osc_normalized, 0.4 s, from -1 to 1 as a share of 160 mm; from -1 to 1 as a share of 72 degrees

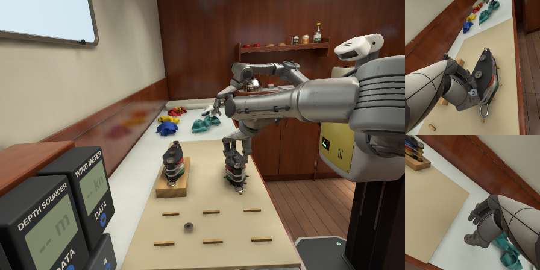R 501 -423 975, 0 0 -100, 100 0 0, 35, tips 14 25 134, 26 76 135, 7 76 135, -11 44 71. L 498 97 918, 0 1 -100, -61 79 1, 17, tips 16 -33 134, 25 -66 134, 6 -68 134, -11 -46 60. Base. Camera 593 818 1269, 3 -95 -32, -100 -1 -6

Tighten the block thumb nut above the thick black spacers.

[-0.002, -0.002, 0.000, 0.000, 0.000, 0.000, 0.33, 0.000, 0.000, 0.000, 0.000, 0.000, 0.000, 0.000, 0.000, 0.000, 0.000, 0.000, 0.000, -0.002, 0.002, 0.008, -0.002, 0.000, 0.000, 0.67, -0.001, 0.086, 0.021, 0.002, -0.020, 0.006, 0.001, -0.038, 0.012, 0.000, 0.000, 0.000, 0.000, 0.000, 0.000]
